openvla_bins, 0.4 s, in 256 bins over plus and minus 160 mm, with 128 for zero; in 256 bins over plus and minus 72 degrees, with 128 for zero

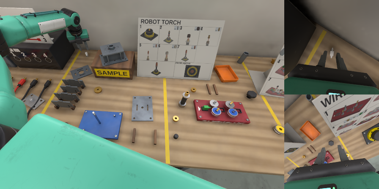R 599 -165 521, 0 60 80, 89 36 -27, 42. L -377 -300 840, -7 41 91, 96 -22 18, 31. Base. Head 21 53. Camera 554, 0 -60 -80

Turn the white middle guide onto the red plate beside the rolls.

128 128 128 128 128 128 97 131 141 144 128 124 122 72 128 128 128 128 128
